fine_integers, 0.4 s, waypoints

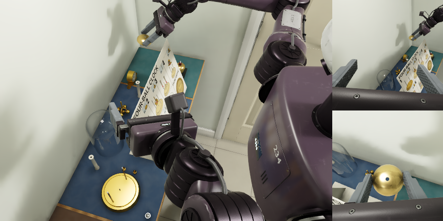R 451 -561 336, 73 12 -67, 17 -99 0, 56. L 401 -47 592, 42 -83 -36, -90 -34 -27, 110. Base. Camera 347 255 1017, 2 -57 -82, -100 -3 0
45058,-56144,33602,-28013,-2334,-12390,5593,40146,-4695,59232,17410,-14683,14356,11000,0,0,0

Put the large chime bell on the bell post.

38787,-64097,34643,-28489,-3023,-10895,4921,40145,-4707,59235,17410,-14673,14356,11000,0,1,0
